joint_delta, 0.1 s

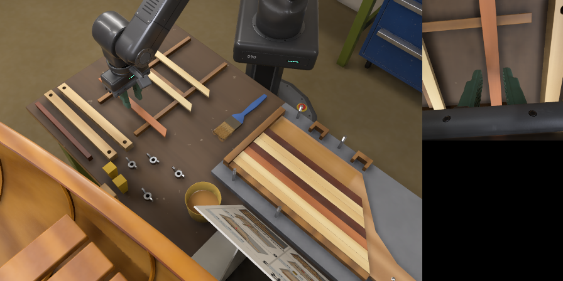R joints 37 46 81 1 54 -91, 450 -371 43, 0 1 -100, 81 -59 0, 28. Torso joints 447. Base. Camera 1040 -97 846, -52 -6 -85, -14 99 2

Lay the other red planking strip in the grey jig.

R503504499497496498501 B500500500
